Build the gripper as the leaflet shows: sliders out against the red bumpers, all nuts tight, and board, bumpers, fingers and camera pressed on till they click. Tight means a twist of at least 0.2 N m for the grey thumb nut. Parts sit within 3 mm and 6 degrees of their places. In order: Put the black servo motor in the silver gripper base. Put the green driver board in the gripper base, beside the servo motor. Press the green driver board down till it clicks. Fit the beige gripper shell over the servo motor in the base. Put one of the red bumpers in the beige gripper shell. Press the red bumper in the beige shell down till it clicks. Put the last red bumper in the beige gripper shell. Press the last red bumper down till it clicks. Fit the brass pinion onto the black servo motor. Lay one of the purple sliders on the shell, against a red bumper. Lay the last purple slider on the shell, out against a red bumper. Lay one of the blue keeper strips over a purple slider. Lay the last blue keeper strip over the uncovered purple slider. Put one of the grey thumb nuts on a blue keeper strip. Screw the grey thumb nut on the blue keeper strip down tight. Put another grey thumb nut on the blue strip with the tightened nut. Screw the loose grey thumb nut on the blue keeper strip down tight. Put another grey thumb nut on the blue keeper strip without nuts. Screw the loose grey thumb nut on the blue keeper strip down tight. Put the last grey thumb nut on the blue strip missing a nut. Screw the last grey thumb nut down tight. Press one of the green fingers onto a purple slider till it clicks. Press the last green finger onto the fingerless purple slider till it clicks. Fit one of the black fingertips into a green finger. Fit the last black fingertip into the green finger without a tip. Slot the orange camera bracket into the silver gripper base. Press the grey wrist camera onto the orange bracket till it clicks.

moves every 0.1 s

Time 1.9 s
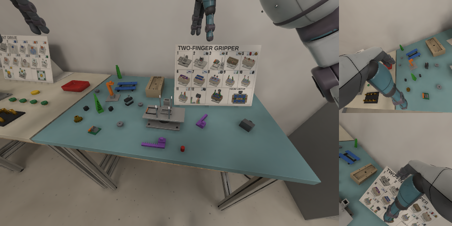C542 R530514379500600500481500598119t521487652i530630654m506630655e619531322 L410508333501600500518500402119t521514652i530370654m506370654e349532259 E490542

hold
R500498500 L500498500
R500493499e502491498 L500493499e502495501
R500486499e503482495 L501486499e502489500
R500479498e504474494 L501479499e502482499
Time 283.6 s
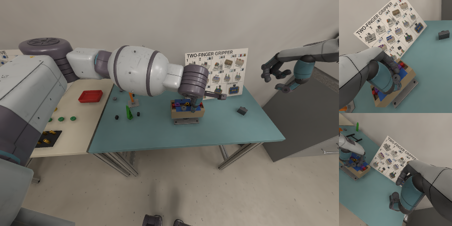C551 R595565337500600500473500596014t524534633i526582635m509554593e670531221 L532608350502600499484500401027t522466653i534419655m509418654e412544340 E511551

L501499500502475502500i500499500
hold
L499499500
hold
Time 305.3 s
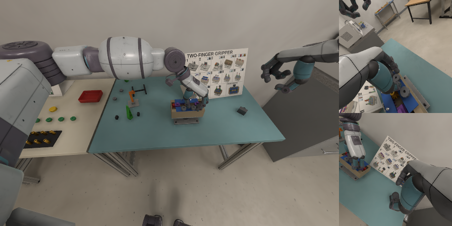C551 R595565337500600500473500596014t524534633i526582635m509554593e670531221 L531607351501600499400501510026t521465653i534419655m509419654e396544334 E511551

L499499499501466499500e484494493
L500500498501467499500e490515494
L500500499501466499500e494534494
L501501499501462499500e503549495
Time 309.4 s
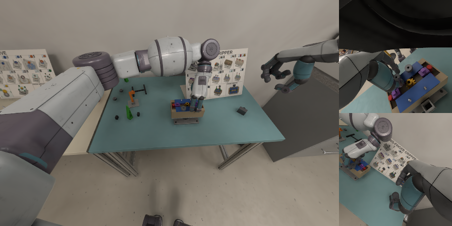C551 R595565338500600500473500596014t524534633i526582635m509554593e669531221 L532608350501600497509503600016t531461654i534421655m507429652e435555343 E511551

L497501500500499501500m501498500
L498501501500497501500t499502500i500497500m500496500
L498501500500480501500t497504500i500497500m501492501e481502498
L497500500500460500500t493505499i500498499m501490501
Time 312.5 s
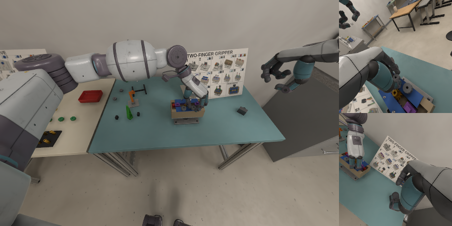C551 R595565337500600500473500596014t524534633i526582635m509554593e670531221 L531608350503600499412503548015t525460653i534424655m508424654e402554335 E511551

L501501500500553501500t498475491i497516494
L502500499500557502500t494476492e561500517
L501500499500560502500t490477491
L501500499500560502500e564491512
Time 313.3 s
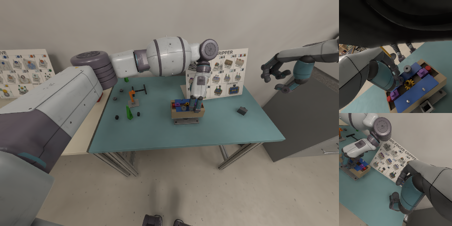C551 R595565338500600500473500596014t524534633i526582635m509554593e670531221 L531608350502600496509504599009t534455652i533427654m507426653e435555343 E511551

Lt480480492
L502500500t487486495i499508497m501506497
Lt496496499i500502499m500502499
Lt500500499i500499500m500499500
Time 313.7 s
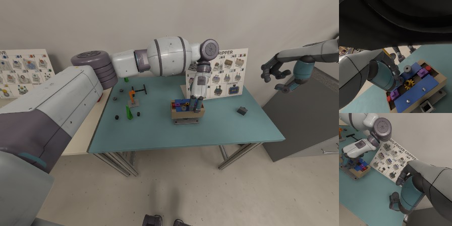C551 R595565338500600500473500596014t524534633i526582635m509554593e670531221 L531608350501600496509503600010t535456652i534426654m508425653e435554343 E511551

Lt499501500
Lt498501500i499500500m500499500
Lt497501500i499500499m500498500
L500499500t497504500i499497499m500496500
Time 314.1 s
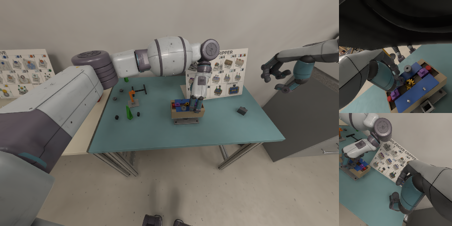C551 R595565338500600500473500596014t524534633i526582635m509554593e670531221 L532608350501600497510503599014t536457652i533424654m507423654e435554344 E511551

L500492500501495500500t492508501i500493500m500493501
L500485500501490500500t489510501i500492500m501492500
L499484500500484500500t486509501i501495501m501496501e485492500
L498488500500481500500t492503500i501499500m501500500
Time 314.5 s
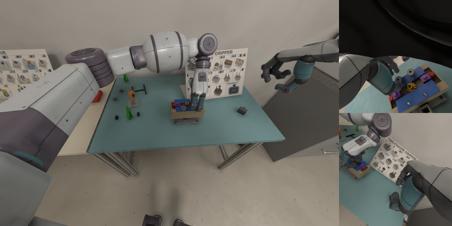C551 R595565337500600500473500596014t524534633i526582635m509554593e669531221 L531603350501600497494503600031t523468653i533416654m508416654e432552343 E511551

L496491500500480500500t496500500
L496491500500480500500i500501500
L495492500500479500500
L494492500500479499500e472496495
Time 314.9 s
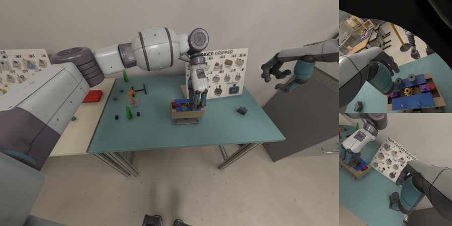C551 R595565337500600500473500596014t524534633i526582635m509554593e669531221 L530599350501600498466502594029t521467653i534417655m509417654e423551342 E511551

L493493499500480499500e471495494
L492493499500480499500e470496493
L491495499500480499500e471499492
L491496499500479499500e470499491
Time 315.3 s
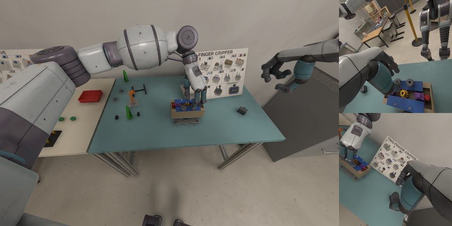C551 R595565337500600500473500596014t524534633i526582635m509554593e670531221 L527597350502600499441502581029t521467653i534417655m509418654e411550339 E511551

L491497500500479499500e470498490
L490498499499480499500e471498490
L490500499499480500500e471498489
L490502499500480500500e471499488
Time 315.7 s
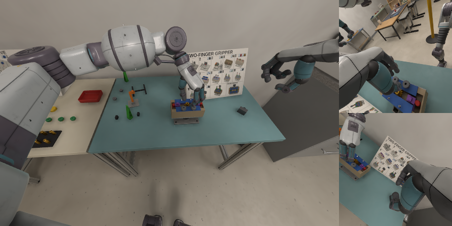C551 R595565337500600500473500596014t524534633i526582635m509554593e670531221 L523596349502600498420502561029t521467653i534417655m509418654e400548335 E511551

L491502499500480499500e473497488
L491504499500480499500
L492506500500480499500
L493507500500480500500
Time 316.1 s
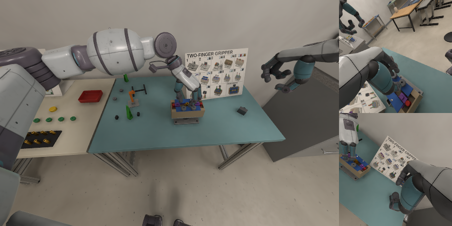C551 R595565337500600500473500596014t524534633i526582635m509554593e670531221 L520598349502600499407503536029t521467653i534417655m509418654e390547331 E511551

L495508499500480500500
L496508499500480500500e484494491
L497509500500480499500e484494491
L499508500501481499500
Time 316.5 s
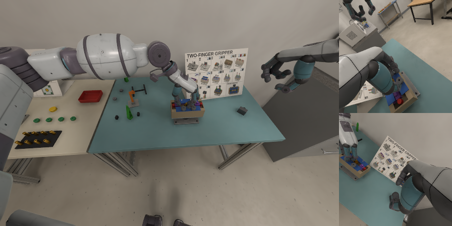C551 R595565338500600500473500596014t524534633i526582635m509554593e669531221 L518601349502600499400502508029t521467653i534417655m509418654e383546327 E511551

L499506500501488499500
L500502500
hold
hold
L500501500
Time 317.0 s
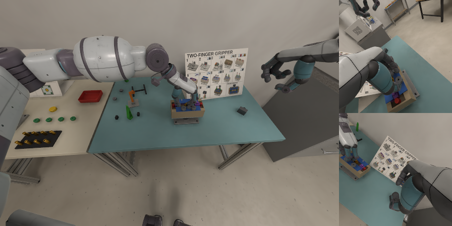C551 R595565337500600500473500596014t524534633i526582635m509554593e669531221 L518602349503600500400503501029t521467653i534417655m509418654e381545326 E511551

L500507500
L501513500
L501514500
L501511500
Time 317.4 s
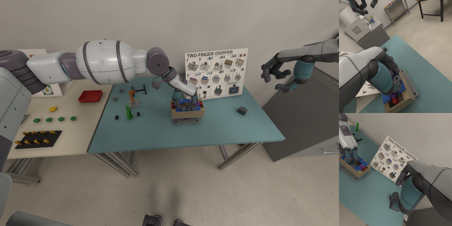C551 R595565337500600500473500596014t524534633i526582635m509554593e670531221 L518606349503600500400503501029t521467653i534417655m509418654e382548326 E511551

L500506500
hold
L500502500500500501500m501499501
hold
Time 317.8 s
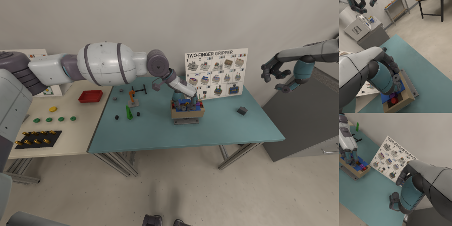C551 R595565338500600500473500596014t524534633i526582635m509554593e670531221 L519608349503600500400503501029t521467653i534417655m509418654e382548326 E511551

Lm501499501
Lt500498500i500503500m500502500
L500502499500501501500t500496500i500505500m500504500
L500502499500502501500i500505500
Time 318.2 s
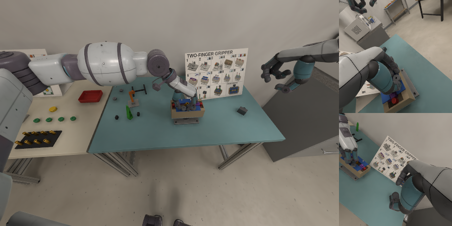C551 R595565337500600500473500596014t524534633i526582635m509554593e670531221 L519607349503600500400503502025t521465653i534421655m509420654e382548326 E511551

Lt500497500i500505500m500505500
L499502500499509501500t500502500i500505500m500505500
L499502500499523501500t500502500i500505500m500505500e513513506
L500502501499535500500t500500501i500501500m500499500
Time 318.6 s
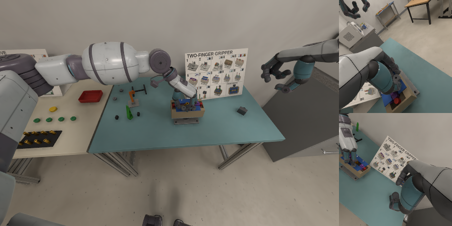C551 R595565338500600500473500596014t524534633i526582635m509554593e670531222 L519608350503600500402503522021t521466653i534424655m509425654e384550327 E511551

L500502500499543500500t501489498i499506498m500503498
L500502500499549501500t502478494i498510496m500507496e542510520
L500501499500554502500t502474491i497514495m499510496
L501500500500558502500e558500524
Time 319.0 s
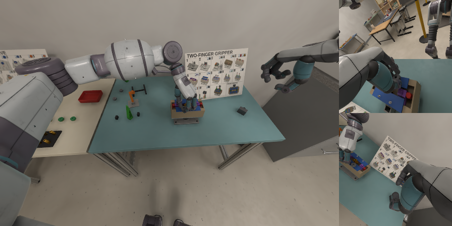C551 R595565338500600500473500596014t524534633i526582635m509554593e669531221 L519608350503600499438503578015t526461653i534423655m508428653e398556333 E511551

L501500499499559502500t498476492i497517495m500509497
L500500499499560502500t495477492i498517494e561494519
L499500498500550502500t494477492i498519494m501504498
L497500499500529502500
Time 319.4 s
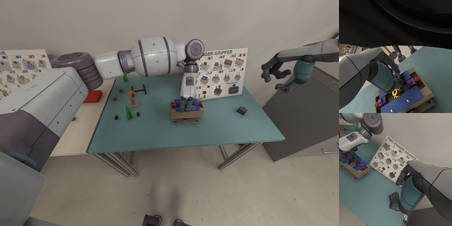C551 R595565337500600500473500596014t524534633i526582635m509554593e669531221 L519608349501600497506503600013t530461653i534422656m508433651e420555341 E511551

Lt490477492m500501499
L496500500
Lt488476491
Lt495482494i497515495m501500500
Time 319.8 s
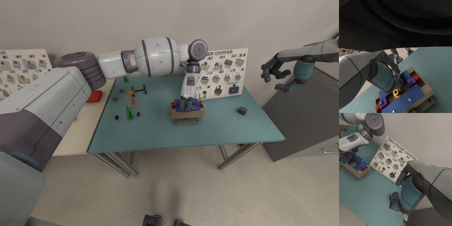C551 R595565337500600500473500596014t524534633i526582635m509554593e669531221 L520608349501600497508503600013t530460653i535422656m507433651e423555342 E511551

Lt496493498i499506498
Lt500501500i499500500m501500500
Li500499500m500499500
Lt499501500
Li500499500m500498500
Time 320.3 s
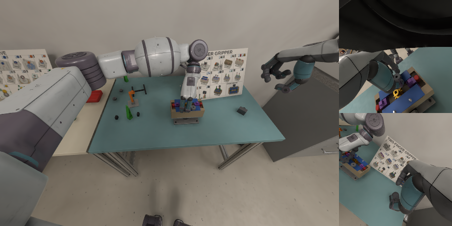C551 R595565337500600500473500596014t524534633i526582635m509554593e669531221 L520608349500600497509503600016t532463653i534420656m507433651e423555342 E511551

L495499500t498502500i500498500m500496500
L495493500t496506500i500494499m500488501
L496486500t492507500i500496499m501484503
L497481500t492505500i500499499m502484503e498488501
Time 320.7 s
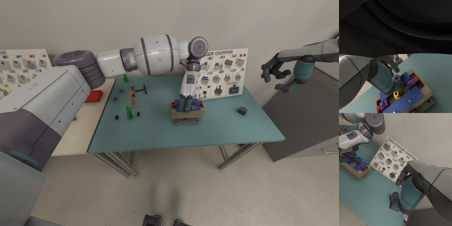C551 R595565337500600500473500596014t524534633i526582635m509554593e670531221 L519605349500600497509503599031t526468653i534415655m508420653e423554342 E511551

L500482500t494500500m502493502e499488501
L501488500m501500501
Li499501500
L500500500500500500500
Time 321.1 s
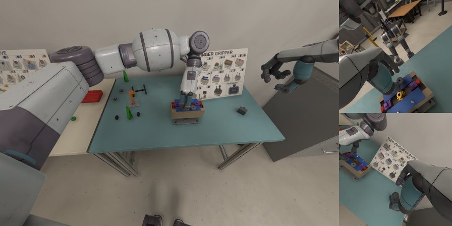C551 R595565338500600500473500596014t524534633i526582635m509554593e669531221 L519601349500600497509503599031t522468653i534417655m509417654e423550342 E511551

hold
hold
L486499506500495500500t499504500i500496500m500496500
L472498512500490500500
